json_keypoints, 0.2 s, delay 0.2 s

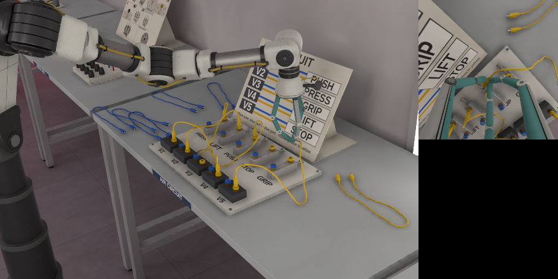R 512 -652 82, 0 -4 -100, -96 30 -1, 5, tips 0 -11 198, 6 6 197, -3 7 197. Base. Camera -910 -1111 902, 78 40 -48, 43 -90 -7
{"arm": {"points": [511.7, -647.2, 201.5, 523.8, -655.4, 81.8, 500.1, -648.0, 81.5], "thumb": [0.0, -11.1, 198.0], "index": [5.5, 5.8, 197.1], "middle": [-3.2, 6.6, 196.6]}, "base": [0.0, 0.0, 0.000]}

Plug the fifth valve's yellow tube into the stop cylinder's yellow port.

{"arm": {"points": [512.4, -605.5, 222.2, 527.0, -647.8, 109.6, 494.3, -644.6, 108.9], "thumb": [0.0, 8.2, 190.9], "index": [-13.5, -7.2, 188.1], "middle": [13.1, -7.5, 187.6]}, "base": [0.1, 0.1, 0.000]}
